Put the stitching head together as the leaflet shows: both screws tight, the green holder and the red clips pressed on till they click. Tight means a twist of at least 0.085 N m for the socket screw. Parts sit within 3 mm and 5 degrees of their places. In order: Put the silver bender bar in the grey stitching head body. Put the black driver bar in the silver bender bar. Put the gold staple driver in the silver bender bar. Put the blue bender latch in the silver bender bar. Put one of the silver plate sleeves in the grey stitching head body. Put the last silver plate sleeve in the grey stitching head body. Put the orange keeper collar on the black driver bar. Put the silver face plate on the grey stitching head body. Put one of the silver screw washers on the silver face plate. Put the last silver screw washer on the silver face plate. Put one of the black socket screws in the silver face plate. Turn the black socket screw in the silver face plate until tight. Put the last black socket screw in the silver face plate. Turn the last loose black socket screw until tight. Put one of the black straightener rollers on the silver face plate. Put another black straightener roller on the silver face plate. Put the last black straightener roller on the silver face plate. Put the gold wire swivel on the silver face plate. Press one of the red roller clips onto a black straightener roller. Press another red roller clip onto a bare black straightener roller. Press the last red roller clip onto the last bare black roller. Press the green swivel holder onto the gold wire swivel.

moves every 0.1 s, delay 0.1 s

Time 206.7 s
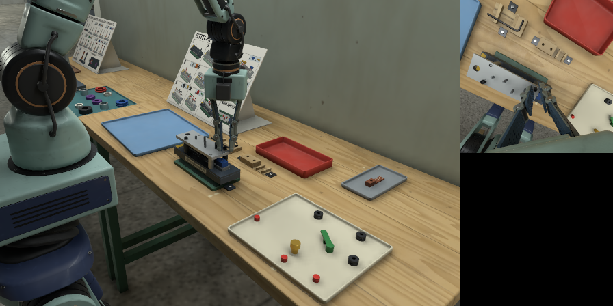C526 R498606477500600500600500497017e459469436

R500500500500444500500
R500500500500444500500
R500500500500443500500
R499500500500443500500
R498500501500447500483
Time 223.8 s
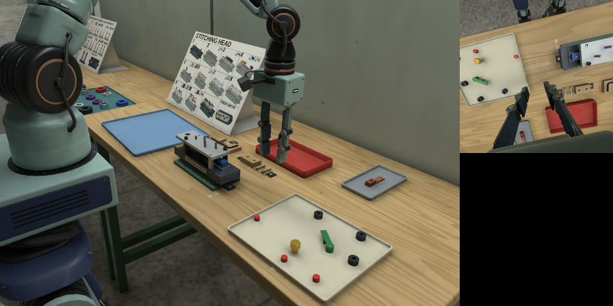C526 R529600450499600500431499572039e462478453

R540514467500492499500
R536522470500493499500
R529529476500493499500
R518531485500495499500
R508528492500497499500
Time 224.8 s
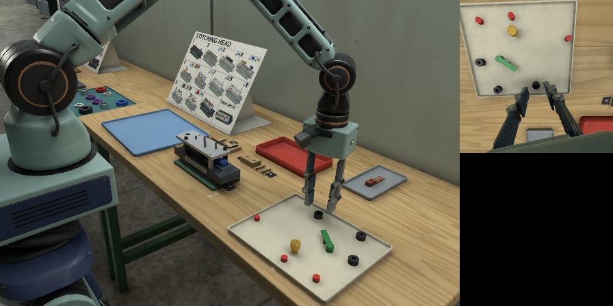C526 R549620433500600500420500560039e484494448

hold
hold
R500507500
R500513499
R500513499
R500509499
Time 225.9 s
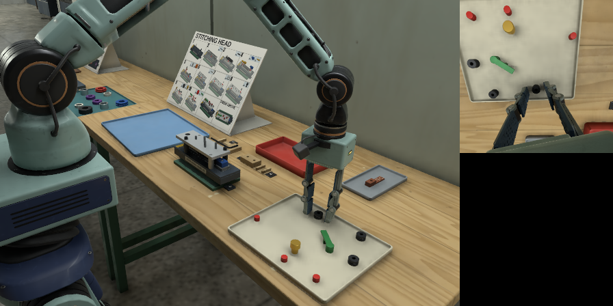C526 R549625433500600500420500560039e486497448

hold
hold
hold
hold
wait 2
R500490499
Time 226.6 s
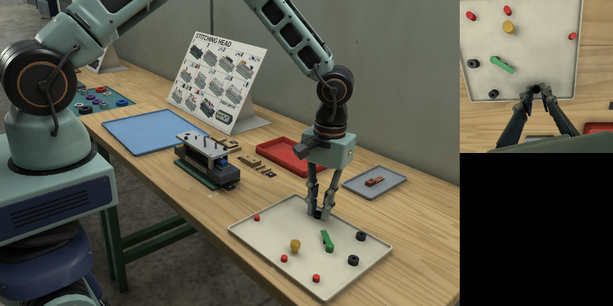C526 R549626433500600500420500560019e486497448

R500478500500499500500
R495464504500496500500
R490457510500494500500
R482457517499491500500
R474463524499489501500
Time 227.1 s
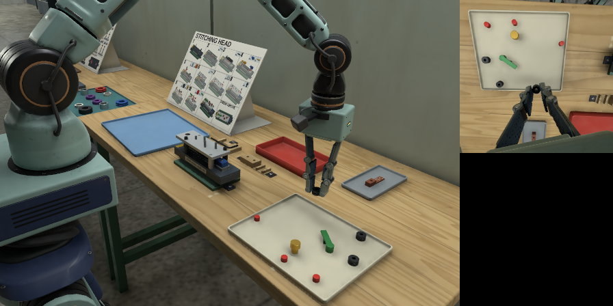C526 R546609435501600500416501554019e478488447

R466473529500488501500
R462482532500487501500
R460488534500486501500
R458492536500485501500
R457496535500485501500
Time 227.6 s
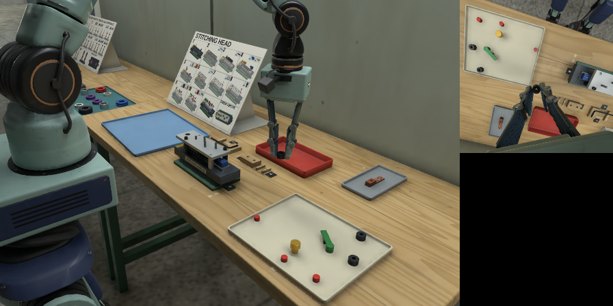C526 R526597452501600500405501532019e458474449

R456498535500485501500
R457500535500485501500
R459501535500486501500
R460501536500487501500
R460501536500487500500
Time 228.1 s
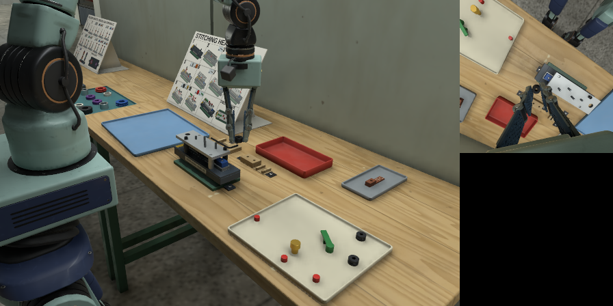C526 R500596474500600500400500502019e441467449

R461501534500489500500
R465501531500491501500
R472502524500494501500
R480505517501496501500
R490507509
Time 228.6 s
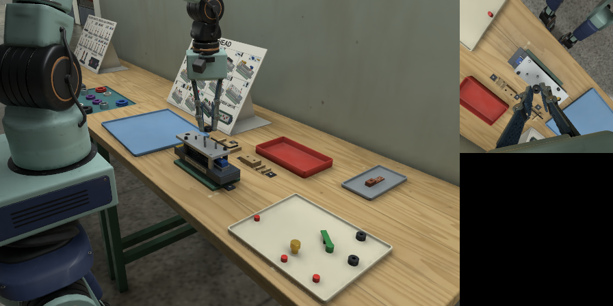C526 R484597488501600499401500487019e434466450

R498508502
R500505500500500500500
hold
hold
hold
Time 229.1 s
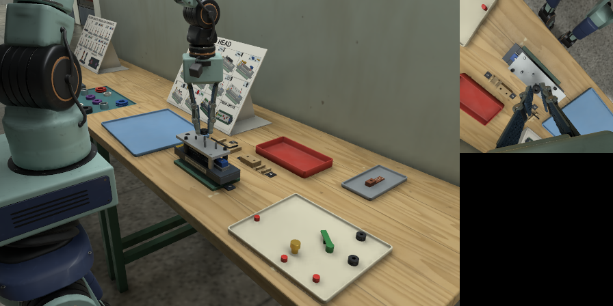C526 R482600489500600500401500486019e434467452

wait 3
R501501499
R501502498
R501503498
R501505499
R500508500
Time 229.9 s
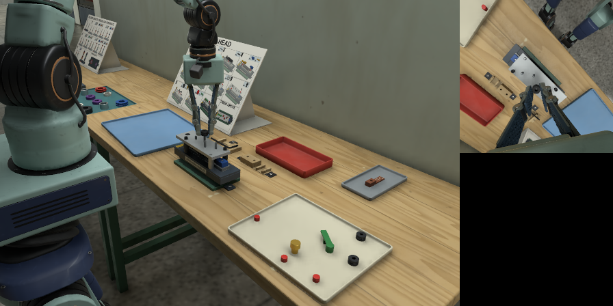C526 R483601488500600500401500486019e435468453

R500510500
R501510500
R501508500
R501505500
hold
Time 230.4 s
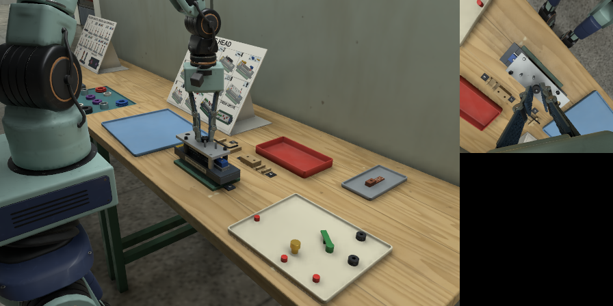C526 R483606489500600500401500486019e436470456

hold
R500501500500500500515
R500501500500500500508
hold
hold
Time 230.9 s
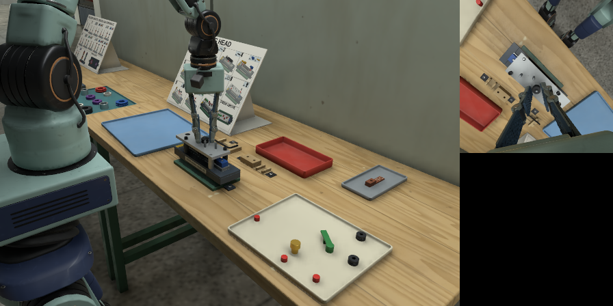C526 R483606488500600500401500486027e436470456

hold
hold
R500491500
R502482498500500500512
R512478489500503500500
R524480479500506500500
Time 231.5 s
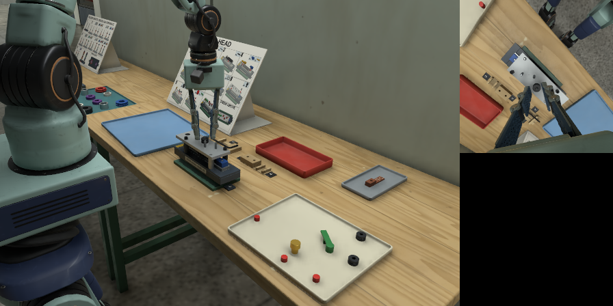C526 R483602488500600500401500486030e435468453

R534487471500507500500
R540496466500509500500
R542500463500511500500
R542500463500512500500
R540499463499512500500
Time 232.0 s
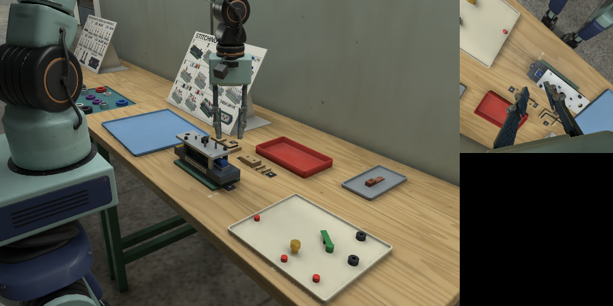C526 R502596472500600500400500501039e442467448

R540499463499513499500
R541499463500513499500
R541499463500514500500
R542501463500515500500
R542502464499514499500
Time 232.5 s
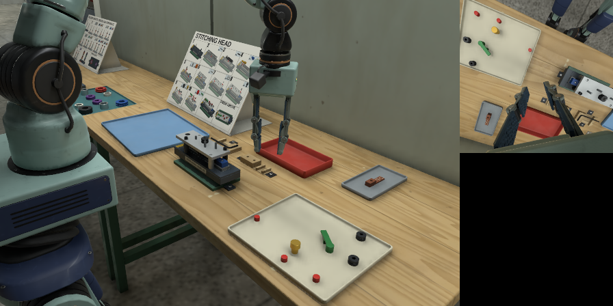C526 R524596452499600500404499526039e456472447

R541502464499514499500
R541503464500514499500
R541506464500513499500
R541510465500512499500
R540514466500512499500
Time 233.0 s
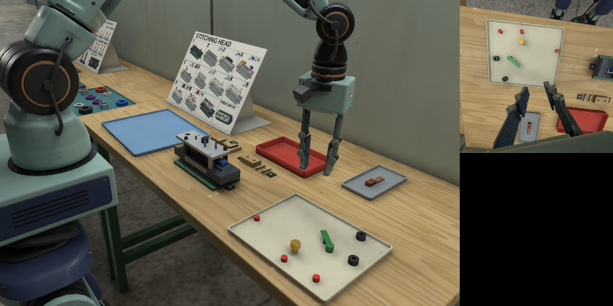C526 R547598432499600500414500551039e474482445

R537519468500511499500
R531527473500510499500
R525533479500508499500
R515533487500506499500
R507529494500504498500
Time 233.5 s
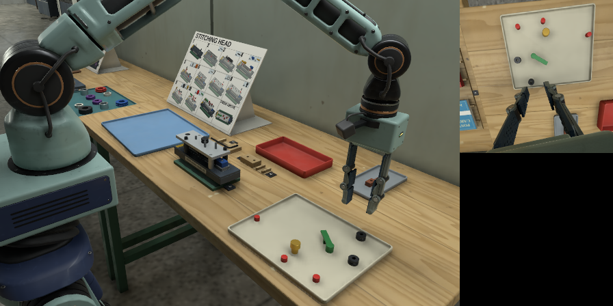C526 R566610416499600500426499567039e492500438

R503519499
R500511500
R500505500
hold
R500500500
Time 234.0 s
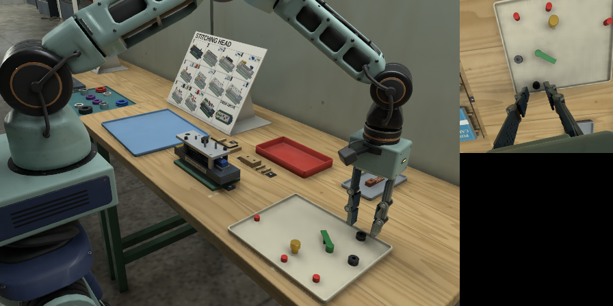C526 R568620414500600500428500570039e496505437

hold
hold
R500507500
R499514500
R499514500
R500509500
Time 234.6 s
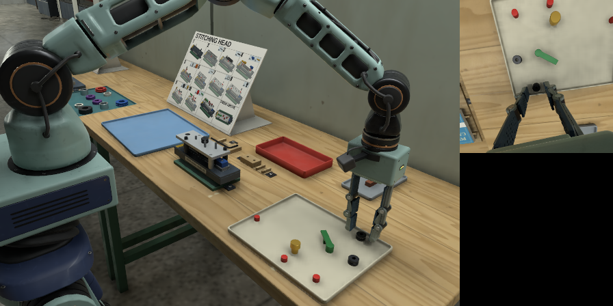C526 R567624414500600500428500570039e497507437

R500505500
hold
hold
R500500500500500500477
hold
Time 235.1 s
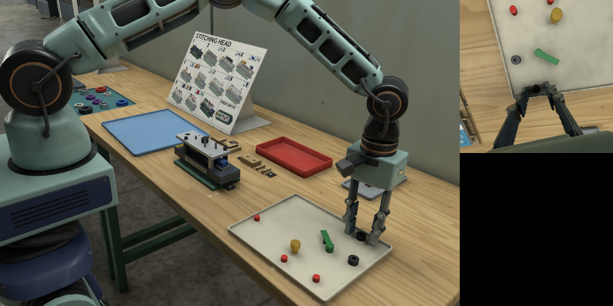C526 R567626414501600500428500570039e497508437

hold
hold
hold
hold
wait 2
R500490500
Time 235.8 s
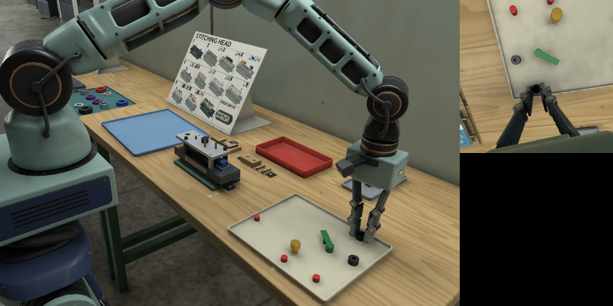C526 R567626414500600500428500570018e498508437

R500479500
R496466504500497500500
R490459510500493501500
R481459518499490501500
R472466523499488500500
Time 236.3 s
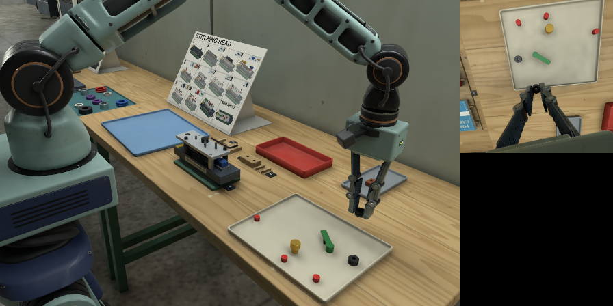C526 R564610417500600500424500564018e492499438

R466475527500486500500
R462481529500485501500
R460486530500484501500
R458490531500483501500
R457494532500482501500
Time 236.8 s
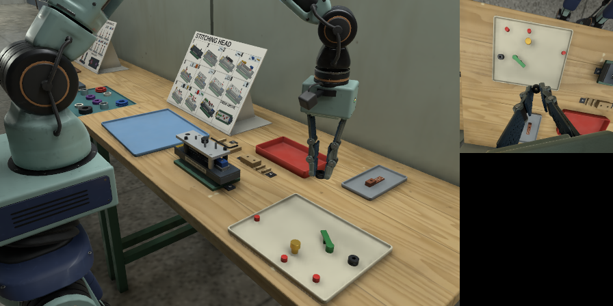C526 R544598433501600500409501540018e473481444

R458496533500481501500
R459497534500482501500
R459498534500482501500
R459500534500482501500
R459501534500482501500
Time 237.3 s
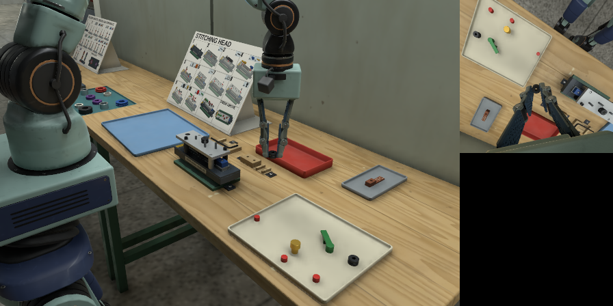C526 R521596451501600500400501506018e455470444

R459500533500483501500
R459500533500484501500
R459500533500485501500
R460500534500486501500
R463500532500488501500
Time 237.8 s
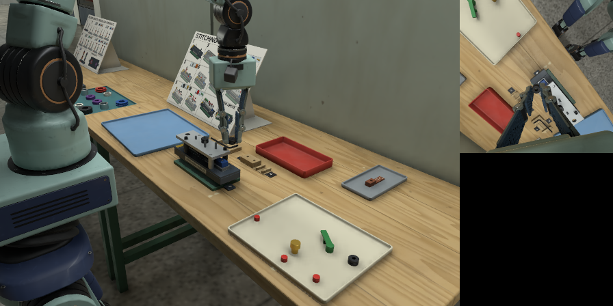C526 R496596471501600500404501472018e440465444

R466501527500490501500
R473504520500493500500
R481506514500496500500
R490507508501498501500
R497507503501499501500
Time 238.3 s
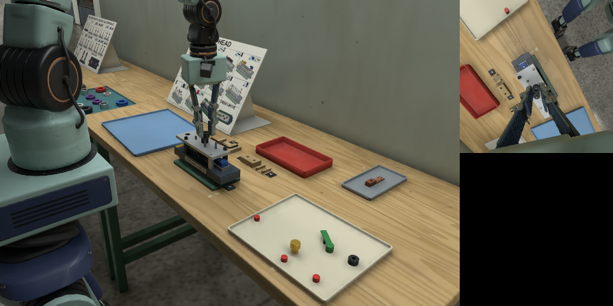C526 R484598481501600499408501461018e435464445

R500505500
hold
hold
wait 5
R501501500
R501503500
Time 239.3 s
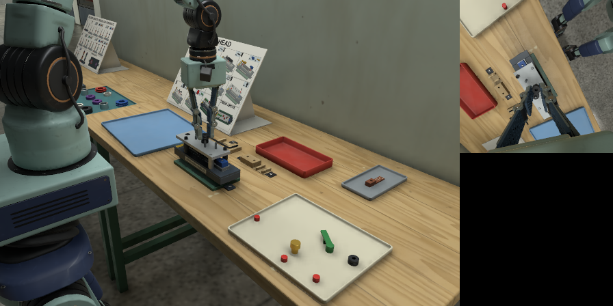C526 R484600481500600500408500461018e436465446

R500505500
R500508500
R500511500
R500510500
R500508499
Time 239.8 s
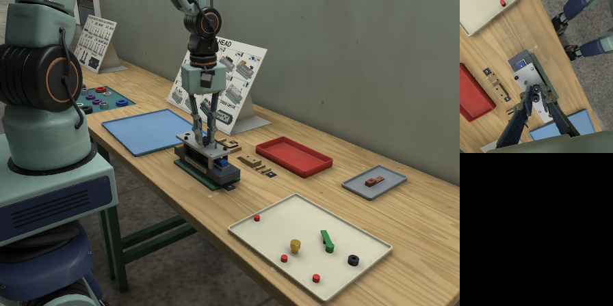C526 R484604481500600500408500461018e438466449

R500504499
hold
hold
R501500500500500500510
hold
R500500500
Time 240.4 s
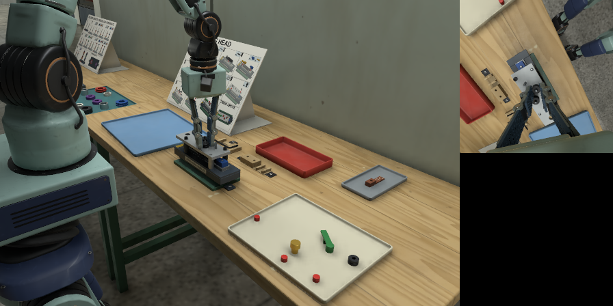C526 R484606481500600500408500461023e439467450

hold
hold
hold
R500492500
R502483498500500500512
R510477488
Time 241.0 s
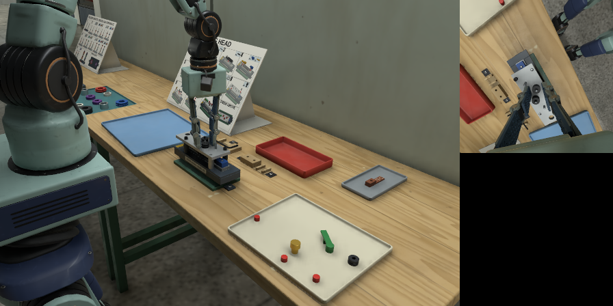C526 R484605481500600500408500461028e438467449

R521478477
R530486467
R536495461
R537501459
R537502458
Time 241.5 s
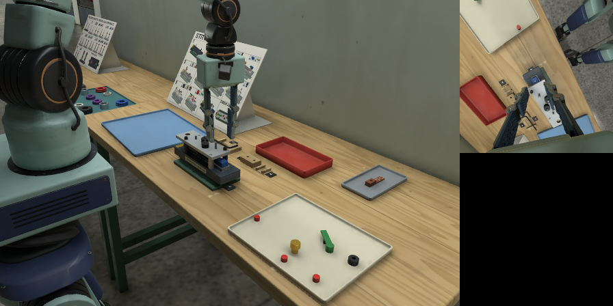C526 R496596467500600501408500461040e441463441

R537501457
R537499457
R536499458
R535500460
R536501459
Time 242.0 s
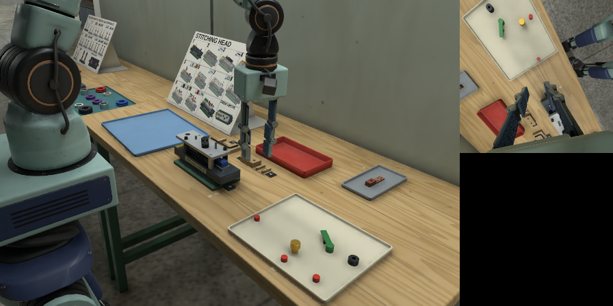C526 R519596442500600500408500461040e456467436

R537501459
R536501458
R535502458
R536505458
R536509459
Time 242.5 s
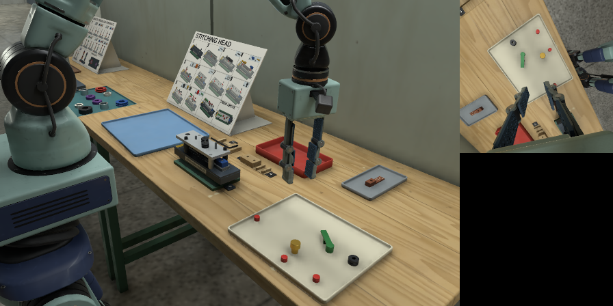C526 R539597419500600500408500461040e472475431

R534514461
R532520462
R527528467
R522533474
R515533484
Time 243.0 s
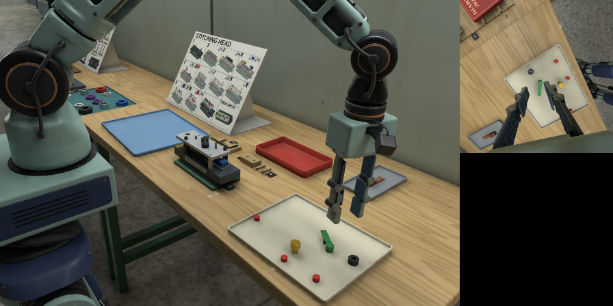C526 R554606400499600500408499461040e487486424

R508529493
R503520499
R500511500
R499505501
hold
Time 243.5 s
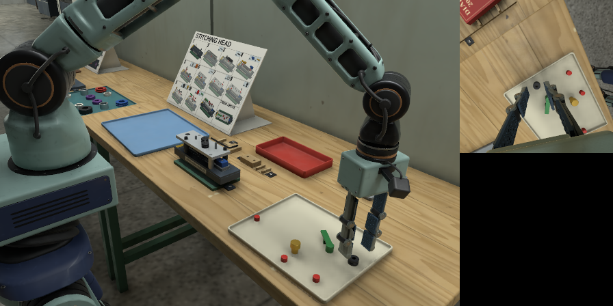C526 R559619395500600500408500461040e494496421

hold
R500500500
hold
hold
R500507501
R500514501
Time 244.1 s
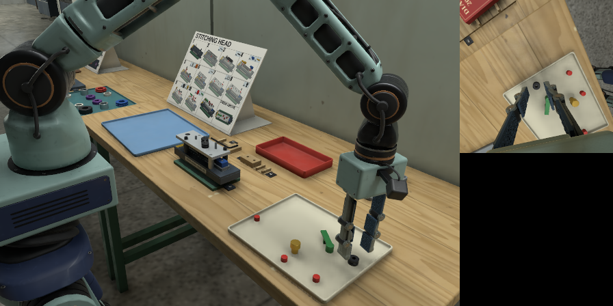C526 R559620395500600500408500461040e494495421

R500514501
R500509500
R500504500
hold
hold
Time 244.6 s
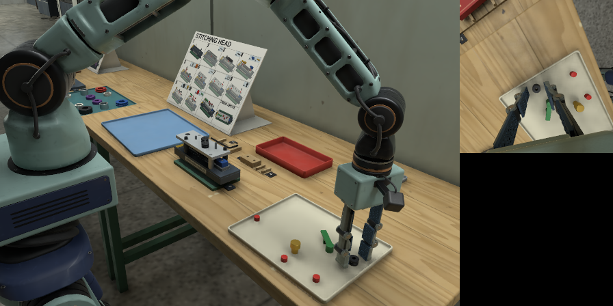C526 R559625396500600500408500461040e496498421

R500500500500500500476
hold
hold
hold
hold
hold
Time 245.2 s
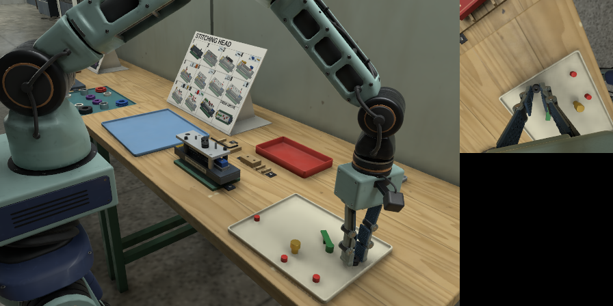C526 R559625396500600500408500461019e496499421

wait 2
R500491500
R500480501
R497467505500498500500
R491459511500495500500
R483459519500493500500
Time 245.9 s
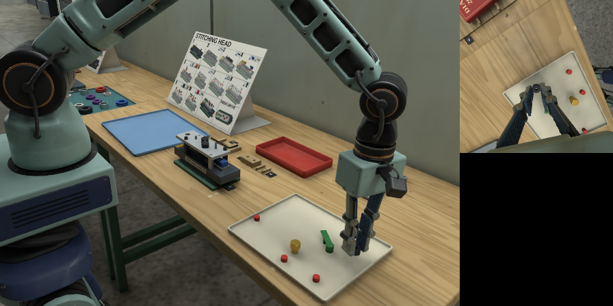C526 R558617397500600500408500460019e493494422

R476465528500492500500
R473473534499491501500
R471481537499490501500
R470487540500489501500
R469491541500488501500
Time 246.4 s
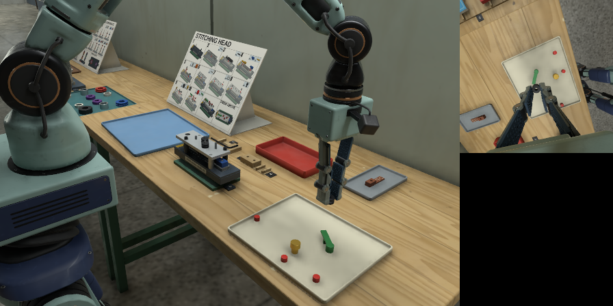C526 R545599412501600499416501445019e476477428

R468494541500488501500
R467496540500488501500
R466497539500488501500
R466498539501488501500
R467500540501488501500
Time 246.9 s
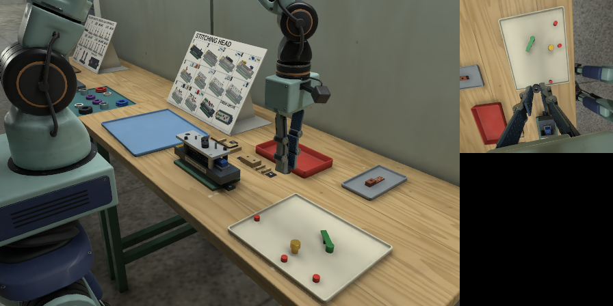C526 R527596434501600499431500428019e460469433

R467500540500488501500
R468500541500488501500
R467501540500489501500
R467501540500490500500
R468501540501491500500
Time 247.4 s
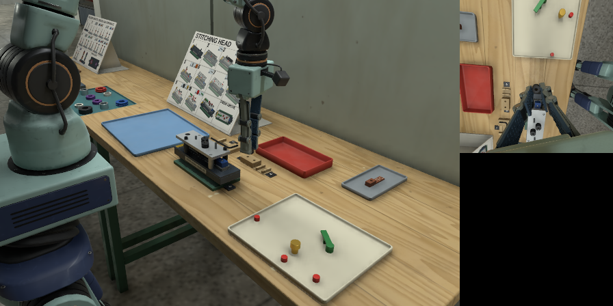C526 R509596457500600499449500414019e450465436

R469501537501492501500
R473501533500494501500
R478503526500495500500
R483506518
R491507509501499501500
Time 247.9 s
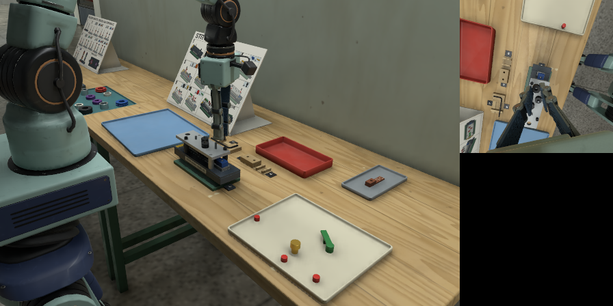C526 R493597477501600499462500408019e443464442

R498507503501499501500
R501505500
R500502500
hold
hold
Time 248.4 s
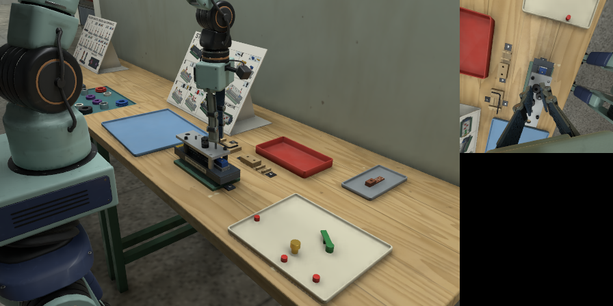C526 R492600478500600500463500407019e444465443

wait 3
R499500501
R498501501
R498502501
R499504501
R500508501
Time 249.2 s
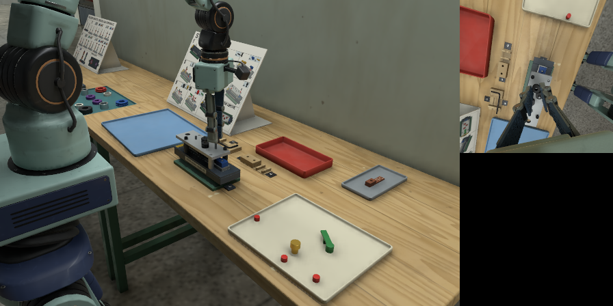C526 R491601478500600500463500407019e444465443

R500512500
R500511500
R500507501
R500503501
hold
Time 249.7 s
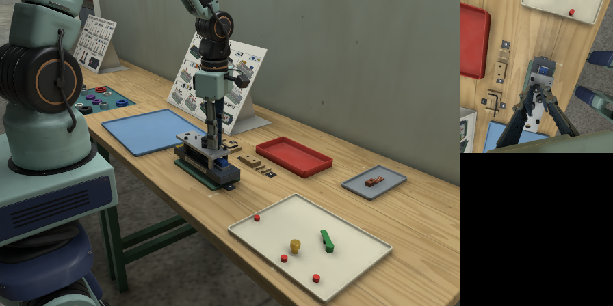C526 R491605479500600500463500407019e446467446

hold
R500501501500500500509
hold
hold
hold
hold
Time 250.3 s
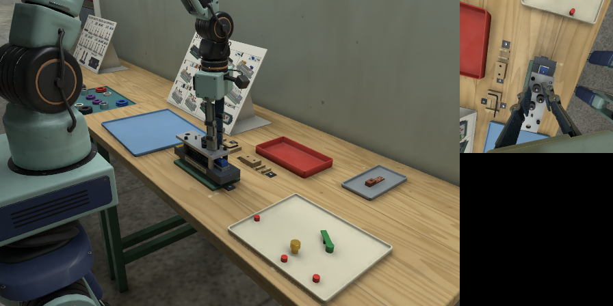C526 R491606479500600500463500407028e446468446

hold
R500492499
R501485497500500500512
R508485484
R516489470500501500500
R521494461500502500500
